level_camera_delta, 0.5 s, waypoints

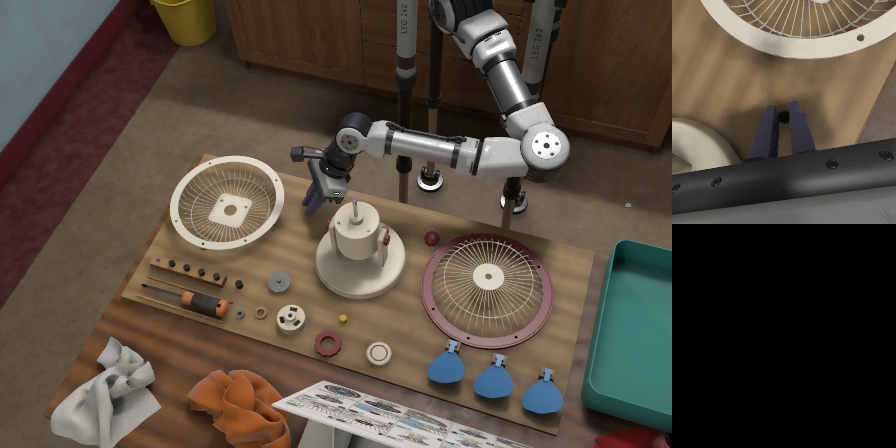R -163 1264 906, -49 86 -14, -28 0 96, 13. Base. Camera 1297, -7 83 56, 100 8 0

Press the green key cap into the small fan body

R530463498500496500487
